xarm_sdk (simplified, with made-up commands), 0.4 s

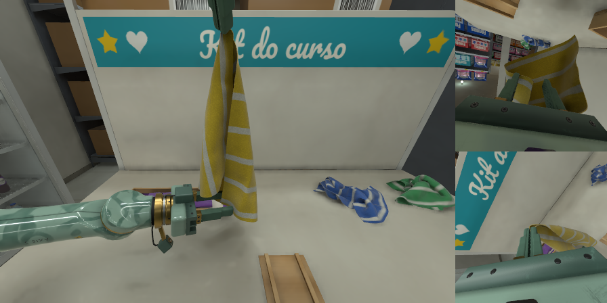R 535 7 1308, 84 -8 -53, -41 -73 -54, 2. L 538 9 955, 31 -94 -14, 95 31 0, 48. Base. Head 0 24. Camera 247 0 1221, 91 0 -41, 0 -100 0
right.set_servo_cartesian([534.9, 6.6, 1307.6, -134.4, -40.7, -62.9])
right.set_gripper_position(12)
left.set_servo_cartesian([538.0, 8.9, 955.4, -179.1, 81.9, 109.1])
left.set_gripper_position(374)
base.move(0.0, 0.0, 0.0)
head.move(0.0, 24.0)

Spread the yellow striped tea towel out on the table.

right.set_servo_cartesian([534.9, 6.6, 1307.7, -134.4, -40.7, -62.9])
right.set_gripper_position(0)
base.move(0.0, -0.1, 0.0)
head.move(-0.1, 24.1)
